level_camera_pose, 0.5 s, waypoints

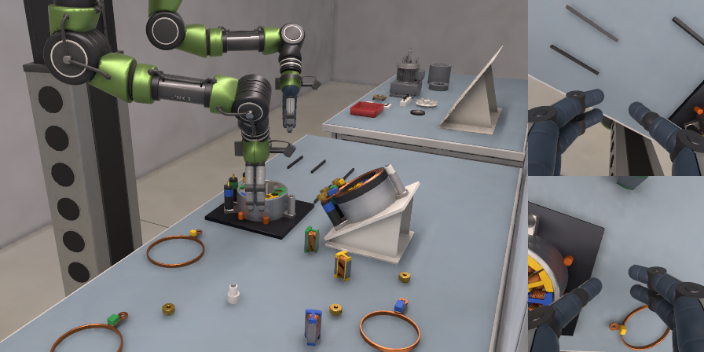R -15 473 996, 1 98 -21, -7 -21 -98, 28, tips 0 -23 146, 12 22 147, -12 22 146. L 73 414 1381, 0 100 0, -2 0 -100, 26, tips 0 22 146, 12 -21 147, -12 -21 147. Base. Camera 1365, 0 38 92, 100 0 0
R496618499501598479493479402028t500500500i500500500m500500500 L518603595500600500498500400026t500500500i500500500m500500500 B500500500

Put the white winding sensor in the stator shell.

R487623445500600499471500404028 Lm500500501
